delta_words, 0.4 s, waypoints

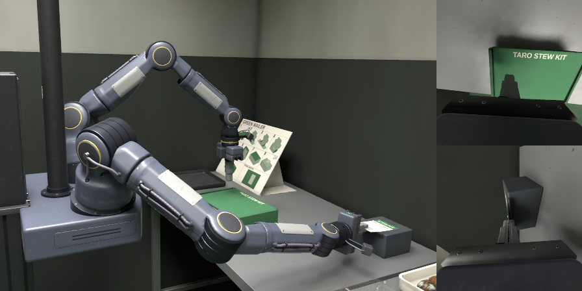R 439 477 1145, 72 13 68, -13 99 -5, 0. L 48 416 1428, 0 100 0, 49 0 -87, 0. Base. Camera 559, 0 20 98, 100 -2 0

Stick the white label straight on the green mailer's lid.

R left 62 up 45 near 17 tipaway 0 close 1 L up 1 open 1 B500500500
